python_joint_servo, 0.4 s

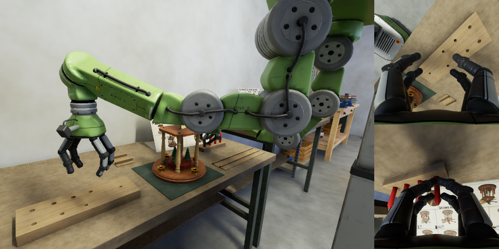R joints -11 -1 21 90 133 96 91, 598 -172 829, 54 -20 -82, 35 94 1, 0, tips 18 -6 147, 18 8 147, -18 16 147, -18 -13 146. L joints 41 -2 77 36 123 144 -56, 431 505 920, 0 -1 -100, 74 67 -1, 63, tips 19 39 146, 18 -39 147, -18 -39 147, -18 38 146. Torso joints 688. Base. Camera -91 635 1160, 71 -67 -22, -68 -74 5
right.servo_j([-0.192, -0.016, 0.372, 1.576, 2.328, 1.677, 1.589])
right.gripper.move(0.000)
right.move_thumb(0.018, -0.006, 0.147)
right.move_index(0.018, 0.008, 0.147)
right.move_middle(-0.018, 0.016, 0.147)
right.move_ring(-0.018, -0.013, 0.146)
left.servo_j([0.722, -0.027, 1.339, 0.623, 2.146, 2.519, -0.979])
left.gripper.move(0.063)
left.move_thumb(0.019, 0.039, 0.146)
left.move_index(0.018, -0.039, 0.147)
left.move_middle(-0.018, -0.039, 0.147)
left.move_ring(-0.018, 0.038, 0.146)
torso.move(0.688)
base.move(0.000, 0.000, 0.000)

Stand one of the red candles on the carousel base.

right.servo_j([-0.191, -0.015, 0.439, 1.608, 2.276, 1.803, 1.503])
right.move_thumb(0.018, -0.003, 0.145)
right.move_index(0.018, 0.003, 0.144)
right.move_middle(-0.018, 0.010, 0.145)
right.move_ring(-0.018, -0.008, 0.144)
left.gripper.move(0.062)
left.move_ring(-0.018, 0.039, 0.146)
